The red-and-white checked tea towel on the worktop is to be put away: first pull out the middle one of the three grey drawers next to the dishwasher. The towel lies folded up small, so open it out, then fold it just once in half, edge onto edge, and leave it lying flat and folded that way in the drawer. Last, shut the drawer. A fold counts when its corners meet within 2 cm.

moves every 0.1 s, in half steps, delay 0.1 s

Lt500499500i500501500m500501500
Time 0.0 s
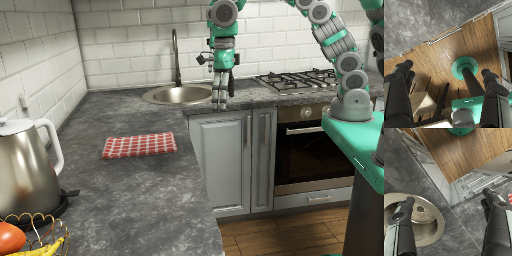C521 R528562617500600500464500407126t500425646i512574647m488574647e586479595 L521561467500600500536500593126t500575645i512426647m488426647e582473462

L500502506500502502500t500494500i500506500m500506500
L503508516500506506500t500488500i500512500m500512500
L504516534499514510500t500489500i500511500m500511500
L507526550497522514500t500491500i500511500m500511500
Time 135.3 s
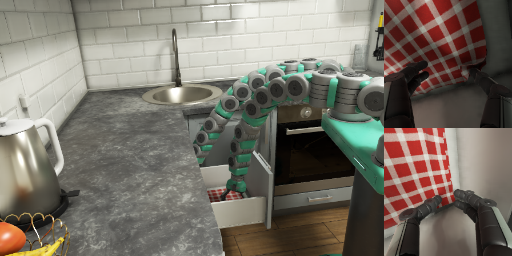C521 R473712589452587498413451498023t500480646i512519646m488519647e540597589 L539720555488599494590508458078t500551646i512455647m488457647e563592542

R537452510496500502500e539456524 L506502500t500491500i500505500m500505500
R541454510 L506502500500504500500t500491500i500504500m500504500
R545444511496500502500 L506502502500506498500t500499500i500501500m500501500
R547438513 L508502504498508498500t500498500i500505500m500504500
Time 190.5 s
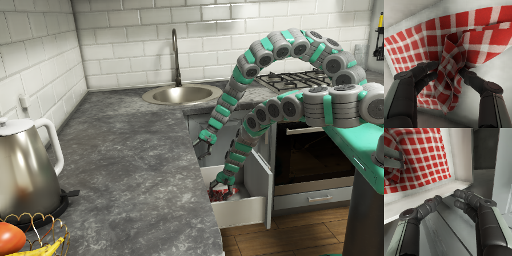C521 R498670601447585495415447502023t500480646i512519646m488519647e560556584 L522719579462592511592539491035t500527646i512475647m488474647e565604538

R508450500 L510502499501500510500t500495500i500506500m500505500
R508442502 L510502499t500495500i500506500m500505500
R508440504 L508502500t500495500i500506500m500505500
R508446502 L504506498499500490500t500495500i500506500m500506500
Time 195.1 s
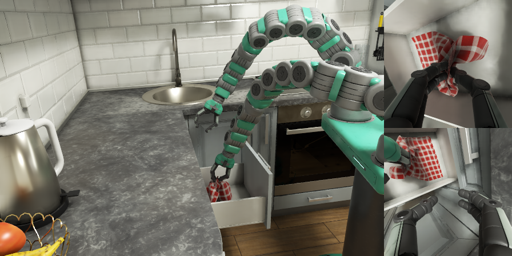C521 R507632604448585490415449512040t500471646i512527647m488528647e571524581 L520690574461592510591540486001t500511647i512494648m488493648e570573543

R526440502474508501500 L497418476497492512500e539428514
R526446499470508504500 L497412476497492512500e539426508
R524450497466508504500 L497406476499494512500e538422500
R524454497464508504500 L495400474499496512500
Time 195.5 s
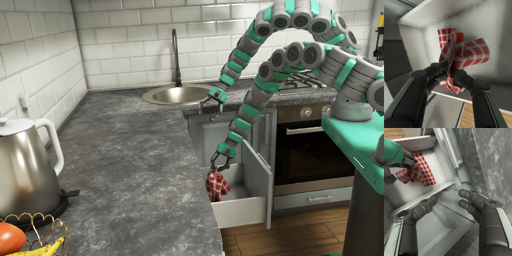C521 R514616604445581478417452528040t500471646i512528647m488528647e579512589 L519671567452587506587549490000t500511647i512494648m488493648e581553545

R524456497464508504500 L493396474499496512500
R524454497464510504500 L490392473499494512500
R522456495464508504500 L490394473501494512500
R520456495466508504500 L490394473501496512500
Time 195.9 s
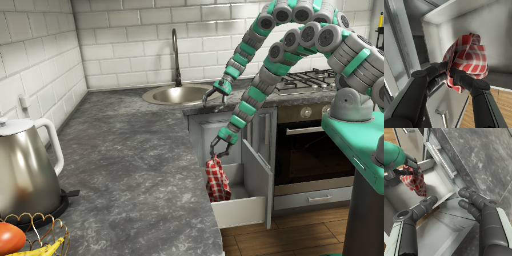C521 R518607603442573464420458543040t500471646i512528647m488528647e585508597 L518651562445583505583555493000t500511646i512494648m488493648e587540543

R519464489466508502500 L490396473499496510500
R515474483466506498500 L491394477499496510500e535428476
R509486475466504496500 L491396478499494510500e537434476
R506496470465504492500 L489398479499494512500e529434474
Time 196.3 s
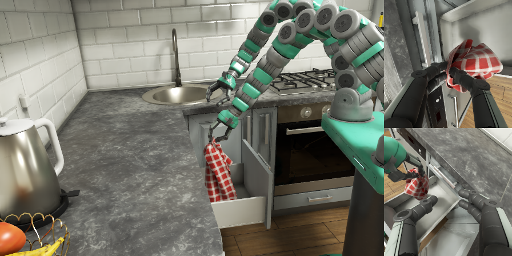C521 R522599600439562451424470557040t500471646i512528647m488528647e590506605 L516628556438579504579562495000t500511646i512494648m488493648e595523538

R504500466465502490500 L491404482501496510500e520436471
R502500464465502490500 L491404486500496508500
R502502472471502492500 L489406489498494508500
R503502480480500495500 L489406487498494508500
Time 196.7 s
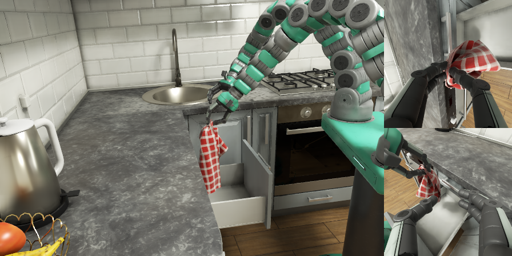C521 R523599593441552438424491564040t500471646i512528647m488528647e589510610 L514606552433574503574567498000t500511646i512494648m488493648e600509531

R501500488488500497500 L489406487500496508500
R502500494 L491408486499496510500
L489406487499496510500e521454475
L489404491500496508500e519454475
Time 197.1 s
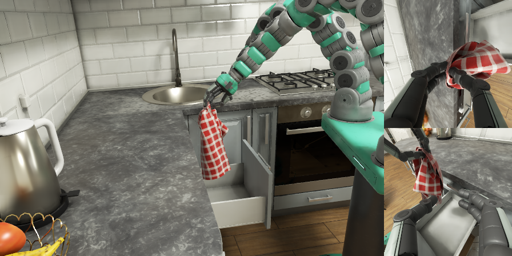C521 R524599590442547433424500565040t500471646i512528647m488528647e588512613 L512586549429570500570571500000t500511646i512494648m488493648e603497524

L489410489500494508500e514458473
L491418490498496508500e513464477
L494436494498498506500
L496458492498498504500
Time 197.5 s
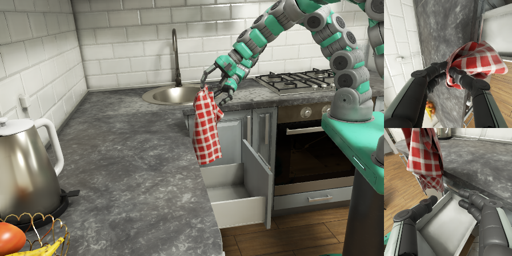C521 R524599590443547433424500565040t500471646i512528647m488528647e588512613 L510567547425566498566575502000t500511646i512494648m488493648e606487517

L498480496
L500494500500498502500
hold
hold
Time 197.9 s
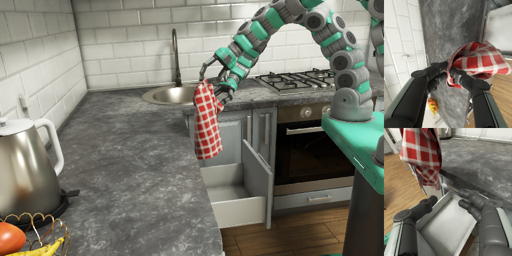C521 R524599590443547433424500565040t500471646i512528647m488528647e588512613 L509561546424565497564576503000t500511646i512494648m488493648e607485516

hold
hold
hold
hold
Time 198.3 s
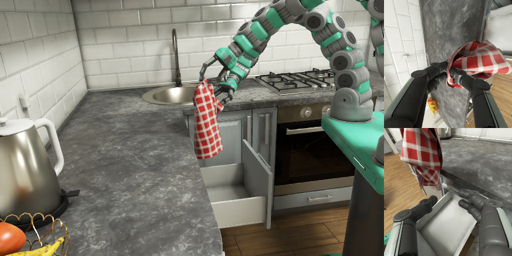C521 R524599590443547433424500565040t500471646i512528647m488528647e588512613 L509561546424564497564577503000t500511646i512494648m488493648e607485516

hold
hold
hold
hold
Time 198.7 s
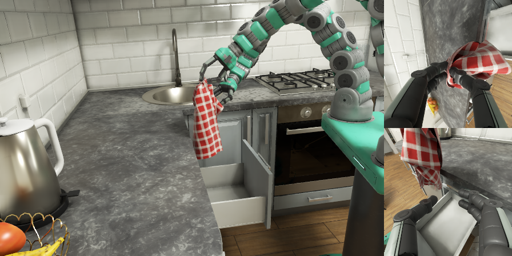C521 R524599590443547433424500565040t500471646i512528647m488528647e588512613 L509561546424564497564577503000t500511646i512494648m488493648e607485516

hold
hold
hold
hold
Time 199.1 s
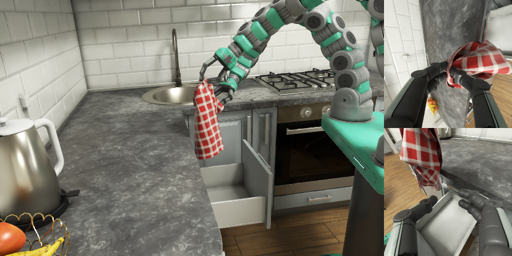C521 R524599590443547433424500565040t500471646i512528647m488528647e588512613 L509561546424564497564577503000t500511646i512494648m488493648e607485516

hold
hold
hold
hold
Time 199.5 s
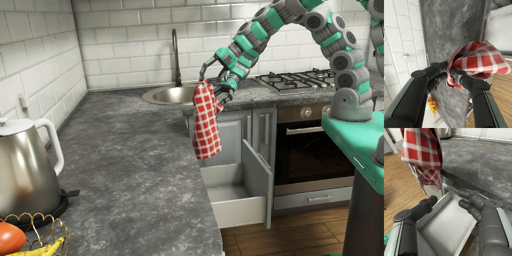C521 R524599590443547433424500565040t500471646i512528647m488528647e588512613 L509561546424564497564577503000t500511646i512494648m488493648e607485516

hold
hold
hold
hold
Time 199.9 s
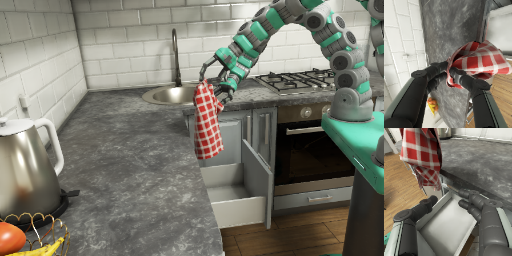C521 R524599590443547433424500565040t500471646i512528647m488528647e588512613 L509561546424564497564577503000t500511646i512494648m488493648e607485516

hold
hold
hold
hold
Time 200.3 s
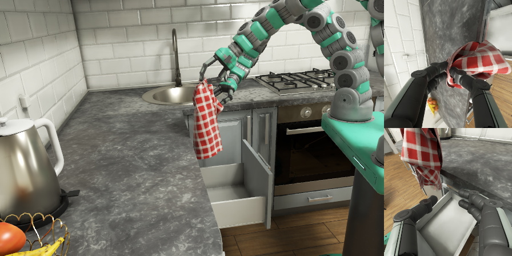C521 R524599590443547433424500565040t500471646i512528647m488528647e588512613 L509561546424564497564577503000t500511646i512494648m488493648e607485516

hold
hold
Le489496489
Le481494481
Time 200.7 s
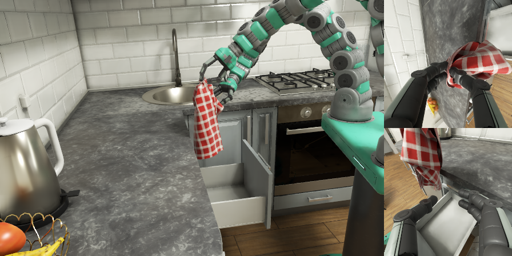C521 R524599590443547433424500565040t500471646i512528647m488528647e588512613 L509561546423564497564577503000t500511646i512494648m488493648e606484515

Le481496481
Le483498483
Le485498483
Le483500483
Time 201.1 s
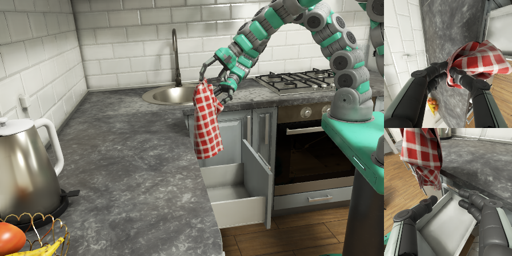C521 R524599590443547433424500565040t500471646i512528647m488528647e588512613 L509561546424564497564577503000t500511646i512494648m488493648e602484511

Le483502481
Le483502481
Le483504481
Le481506481
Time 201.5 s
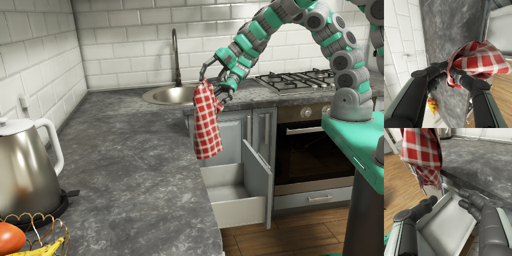C521 R524599590443547433424500565040t500471646i512528647m488528647e588512613 L509561546424564497564577503000t500511646i512494648m488493648e600484508

R500500498500498500500 L500500500500504500500
R500498494500496500500 L500500500500508502500
R499496490498490500500 L498500498500516502500
R499494484498484500500 L498500498500524504500
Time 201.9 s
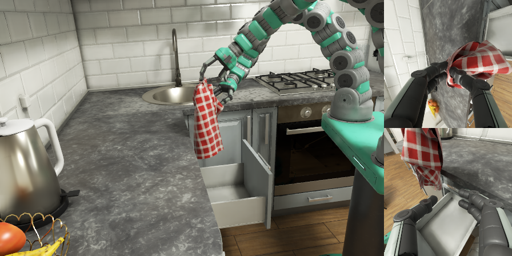C521 R524598589443547432423500564040t500471646i512528647m488528647e588512613 L509561546423564499564577501000t500511646i512494648m488493648e597485504

R499492480498482500500 L498498496502532504500
R499490476498480502500 L498496496502536504500
R497488476498478502500 L500496496502536504500
R499490476498478500500 L498496496502538504500
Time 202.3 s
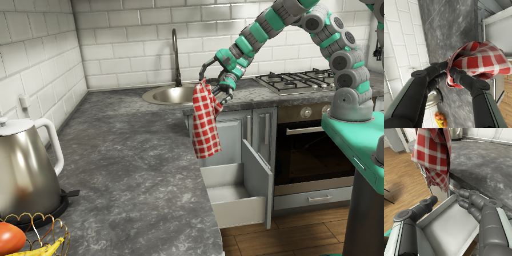C521 R524597585453546425415500553040t500471646i512528647m488528647e585513613 L509561546423562516560579488000t500511646i512494648m488493648e598483496

R499492476498478500500 L498496496502538504500
R497488476498478502500 L496498496502538504500
R499488478498480502500 L498500496502538502500
R499492478498480502500 L498500494502538502500
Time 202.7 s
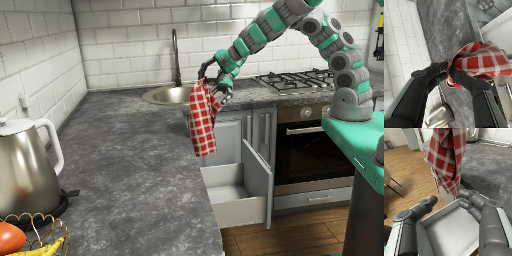C521 R524594579466545418408500539040t500471646i512528647m488528647e580515612 L509560546428558536552581474000t500511646i512494648m488493648e598482487

R497492480498482502500 L496498496502538502500
R499494486498488500500 L494496496504538502500
R502496492498492500500 L494496496504538502500
L494496496504538502500
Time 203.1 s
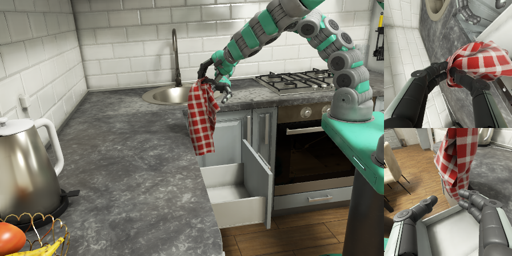C521 R524593575476544414404500527040t500471646i512528647m488528647e577516612 L508560546439557555542582462000t500511646i512494648m488493648e590484473

L494498496502540502500
L496498498502540502500
L494496498504538502500
L492494498504538500500
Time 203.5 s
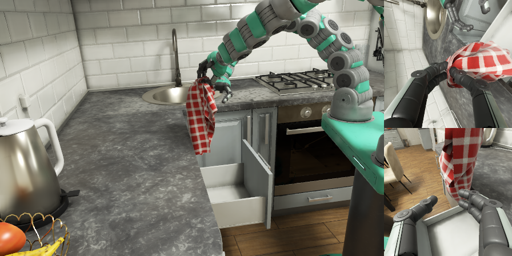C521 R524592575477544413403500525040t500471646i512528647m488528647e577516613 L508559546459555572527583452000t500511646i512494648m488493648e580487465

L494498496504538500500
L494498496504536502500
L494498498504530502500
L496500500502522500500
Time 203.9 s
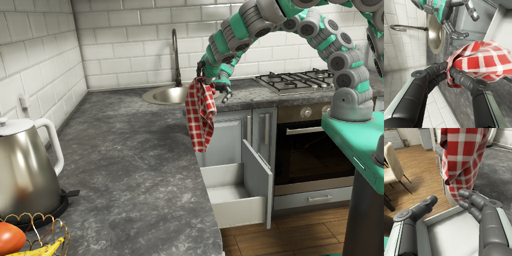C521 R524592575477544413403500525040t500471646i512528647m488528647e577516613 L507559545478554582514584448000t500511646i512494648m488493648e570490462

L498498500502512500500
hold
hold
L500498502500502500500
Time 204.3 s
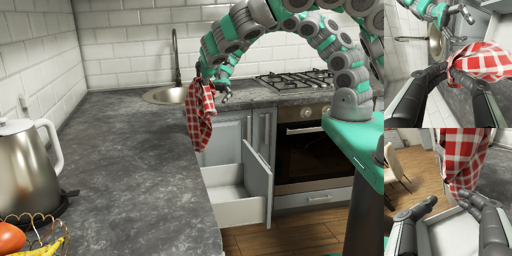C521 R524592575477544413403500525040t500471646i512528647m488528647e577516613 L507559545484553583510585448000t500511646i512494648m488493648e568491462

hold
L500500500
hold
hold
hold
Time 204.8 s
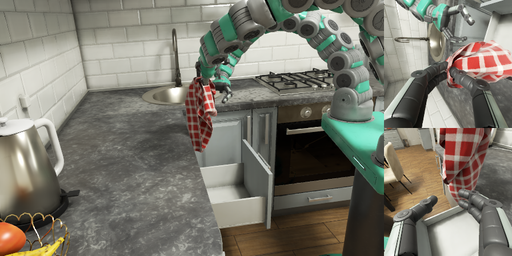C521 R524592575477544413403500525040t500471646i512528647m488528647e577516613 L507559545485553583510585448000t500511646i512494648m488493648e567491462

hold
hold
R497502490500502500500
R497502478
R496504464500504500500e496498458
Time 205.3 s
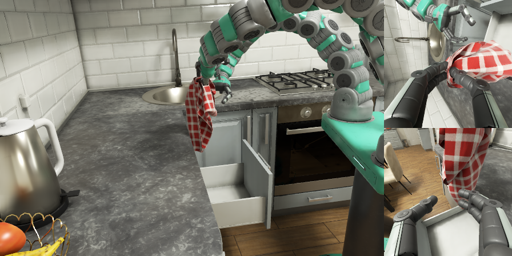C521 R523593573476544413403500526040t500471646i512528647m488528647e577516612 L507559545485553583510585448000t500511646i512494648m488493648e567491462

R493506450500506498500
R493506444500508498500
R491502444500506500500
R491504450500504500500
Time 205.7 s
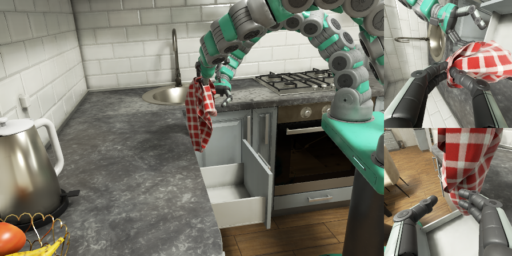C521 R522594561472544414405500531040t500471646i512528647m488528647e575515599 L507559545485553583510585448000t500511646i512494648m488493648e567491462

R490504459
R490504465500502500500
R490502469
R490502473
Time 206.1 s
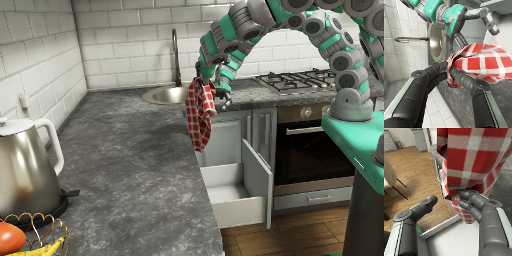C521 R520594554471544415405500532040t500471646i512528647m488528647e574515594 L507559545485553583510585448000t500511646i512494648m488493648e567491462

R493500474
R495500478
R495500486
R498500494
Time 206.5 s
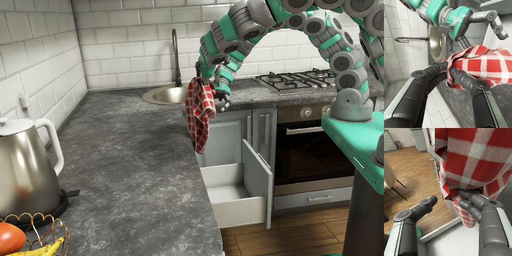C521 R518595549471544415405500532040t500471646i512528647m488528647e573515590 L507559545485553583510585448000t500511646i512494648m488493648e567491462

hold
hold
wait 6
R498502500t500496500i500504500m500504500
R498504502
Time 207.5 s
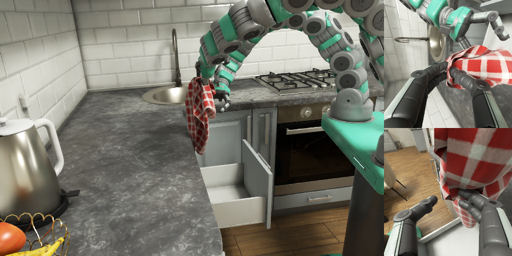C521 R518595549471544415405500532041t500470646i512528647m488529647e573515590 L507559545485553583510585448000t500511646i512494648m488493648e567491462

R498504504
R496506506i500502500
R496508506
R496508506
